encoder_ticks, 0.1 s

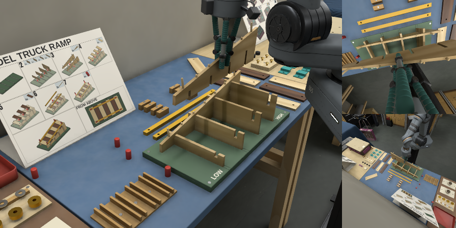R joints 14 45 3 136 -11 47 -63, 335 -239 208, 2 -1 -100, -17 -99 1, 15. Torso joints 830. Base. Camera 487 691 572, -1 -87 -50, -100 1 0
2208,2562,2080,3593,1918,2583,1336,15,830,0,0,2048

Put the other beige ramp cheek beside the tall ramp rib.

2134,2699,2009,3670,1909,2587,1278,0,830,0,0,2048
